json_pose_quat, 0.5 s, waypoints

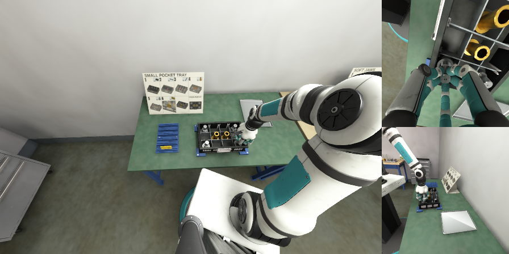R 440 49 101, -1 1 -100, 98 -22 -1, 18, tips 0 -17 146, 16 -5 146, 10 13 146, -10 13 147, -16 -5 146. Base. Camera 7 212 799, 50 19 -85, 35 -94 0
{"arm": {"position": [0.440, 0.049, 0.101], "rotation": [0.005, -0.781, -0.625, 0.002], "gripper": 0.018, "thumb": [0.000, -0.017, 0.146], "index": [0.016, -0.005, 0.146], "middle": [0.010, 0.013, 0.146], "ring": [-0.010, 0.013, 0.147], "little": [-0.016, -0.005, 0.146]}, "base": [0.000, 0.000, 0.000]}

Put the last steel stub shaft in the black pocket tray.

{"arm": {"position": [0.440, 0.049, 0.080], "rotation": [0.004, -0.783, -0.622, -0.001], "gripper": 0.003, "thumb": [0.000, 0.000, 0.136], "index": [-0.007, 0.002, 0.131], "middle": [-0.002, -0.005, 0.131], "ring": [0.005, -0.007, 0.131], "little": [0.005, 0.001, 0.132]}}
